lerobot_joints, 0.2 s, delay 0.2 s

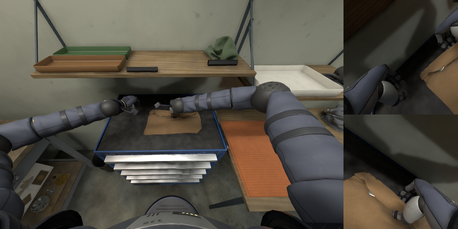R joints 89 15 -116 86 40 -54 99, 624 -3 983, 11 9 -99, 99 1 11, 23, tips 15 19 125, 21 58 126, 4 57 125, -13 54 123, -28 52 109. L joints 71 56 -90 106 26 -41 65, 612 210 1029, 29 -8 -95, -92 23 -30, 15, tips 15 -32 125, 21 -61 125, 4 -62 125, -13 -62 122, -28 -64 109. Torso joints 818. Base. Head 0 49. Camera 127 0 1527, 66 0 -75, 0 -100 0
{"right_j1.pos": 88.7, "right_j2.pos": 14.8, "right_j3.pos": -116.3, "right_j4.pos": 86.1, "right_j5.pos": 40.5, "right_j6.pos": -54.2, "right_j7.pos": 99.4, "right_grip.pos": 24, "right_thumb_x.pos": 15.2, "right_thumb_y.pos": 19.1, "right_thumb_z.pos": 125.0, "right_index_x.pos": 21.1, "right_index_y.pos": 58.0, "right_index_z.pos": 126.0, "right_middle_x.pos": 3.8, "right_middle_y.pos": 57.1, "right_middle_z.pos": 125.5, "right_ring_x.pos": -12.8, "right_ring_y.pos": 54.4, "right_ring_z.pos": 122.5, "right_little_x.pos": -28.0, "right_little_y.pos": 52.5, "right_little_z.pos": 109.3, "left_j1.pos": 70.6, "left_j2.pos": 56.1, "left_j3.pos": -89.5, "left_j4.pos": 105.9, "left_j5.pos": 26.5, "left_j6.pos": -40.9, "left_j7.pos": 64.5, "left_grip.pos": 15, "left_thumb_x.pos": 14.8, "left_thumb_y.pos": -31.9, "left_thumb_z.pos": 124.6, "left_index_x.pos": 21.0, "left_index_y.pos": -61.3, "left_index_z.pos": 125.3, "left_middle_x.pos": 4.0, "left_middle_y.pos": -61.7, "left_middle_z.pos": 125.5, "left_ring_x.pos": -12.7, "left_ring_y.pos": -61.8, "left_ring_z.pos": 121.7, "left_little_x.pos": -28.0, "left_little_y.pos": -63.8, "left_little_z.pos": 108.8, "t1.pos": 817.5, "forward.pos": 0.0, "left.pos": 0.0, "turn_left.pos": 0.0, "pan.pos": 0.1, "tilt.pos": 48.6}

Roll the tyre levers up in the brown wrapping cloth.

{"right_j1.pos": 88.2, "right_j2.pos": 14.6, "right_j3.pos": -116.5, "right_j4.pos": 85.4, "right_j5.pos": 40.3, "right_j6.pos": -53.8, "right_j7.pos": 99.4, "right_grip.pos": 6, "right_thumb_x.pos": 15.2, "right_thumb_y.pos": 34.1, "right_thumb_z.pos": 123.0, "right_index_x.pos": 21.1, "right_index_y.pos": 51.0, "right_index_z.pos": 124.1, "right_middle_x.pos": 3.8, "right_middle_y.pos": 53.1, "right_middle_z.pos": 124.7, "right_ring_x.pos": -12.8, "right_ring_y.pos": 51.8, "right_ring_z.pos": 121.6, "right_little_x.pos": -28.0, "right_little_y.pos": 51.9, "right_little_z.pos": 109.3, "left_j1.pos": 70.7, "left_j2.pos": 55.9, "left_j3.pos": -89.6, "left_j4.pos": 105.5, "left_j5.pos": 26.7, "left_j6.pos": -40.7, "left_j7.pos": 64.4, "left_grip.pos": 15, "left_thumb_x.pos": 14.8, "left_thumb_y.pos": -31.9, "left_thumb_z.pos": 124.8, "left_index_x.pos": 21.0, "left_index_y.pos": -61.5, "left_index_z.pos": 125.3, "left_middle_x.pos": 4.1, "left_middle_y.pos": -61.9, "left_middle_z.pos": 125.6, "left_ring_x.pos": -12.7, "left_ring_y.pos": -61.9, "left_ring_z.pos": 121.7, "left_little_x.pos": -28.0, "left_little_y.pos": -63.9, "left_little_z.pos": 108.8, "t1.pos": 817.2, "forward.pos": 0.0, "left.pos": 0.0, "turn_left.pos": 0.0, "pan.pos": 0.1, "tilt.pos": 48.6}
